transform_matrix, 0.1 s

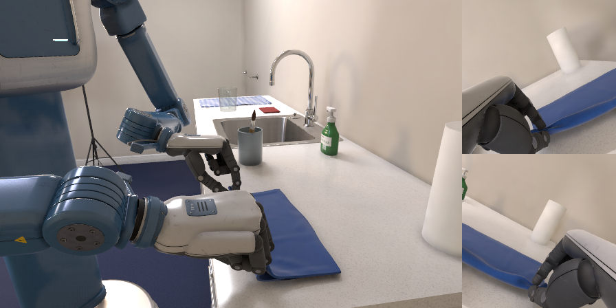R 748 23 948, 16 44 -88, 63 65 44, 0, tips 22 56 175, 23 79 177, 9 64 89, -14 61 79, -31 59 72. L 557 207 947, 44 17 -88, -63 -65 -44, 0, tips 23 -56 175, 24 -81 178, 9 -64 89, -14 -61 80, -31 -60 72. Camera 975 -322 1282, -58 75 -33, 80 60 -3
right matrix: -0.763 0.625 0.161 0.748 0.623 0.646 0.442 0.023 0.172 0.438 -0.883 0.948; gripper: 0.000; thumb: 0.022 0.056 0.175; index: 0.023 0.079 0.177; middle: 0.009 0.064 0.089; ring: -0.014 0.061 0.079; little: -0.031 0.059 0.072
left matrix: 0.642 -0.625 0.444 0.557 -0.745 -0.646 0.166 0.207 0.183 -0.437 -0.881 0.947; gripper: 0.000; thumb: 0.023 -0.056 0.175; index: 0.024 -0.081 0.178; middle: 0.009 -0.064 0.089; ring: -0.014 -0.061 0.080; little: -0.031 -0.060 0.072

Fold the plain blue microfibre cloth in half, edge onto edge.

right matrix: -0.760 0.633 0.145 0.750 0.626 0.655 0.423 0.023 0.172 0.412 -0.895 0.954; thumb: 0.023 0.068 0.171; index: 0.025 0.065 0.173; little: -0.030 0.059 0.072
left matrix: 0.644 -0.630 0.434 0.557 -0.741 -0.654 0.151 0.207 0.188 -0.419 -0.888 0.954; thumb: 0.023 -0.069 0.171; index: 0.026 -0.066 0.172; ring: -0.014 -0.061 0.079; little: -0.030 -0.059 0.072
